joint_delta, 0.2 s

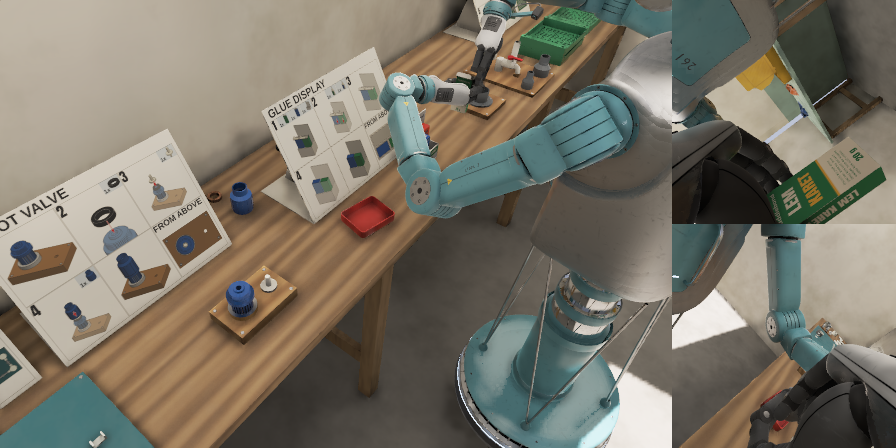R joints 95 24 -80 83 124 -73 -60, 457 1 1037, -6 15 -99, -42 89 16, 14, tips 15 26 124, 16 67 126, 7 44 74. L joints 44 18 -26 86 -69 80 28, 498 5 1001, 42 -90 -14, 91 42 0, 35, tips 15 -21 124, 21 -70 126, 4 -71 125. Torso joints 288. Base. Camera -232 922 1628, 58 -41 -71, -58 -82 0

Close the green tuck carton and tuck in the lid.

R500488501478500493492501t500500500i500500500m500500500 L500500500500500500500485t502487498i500509498m500503499 B500500500
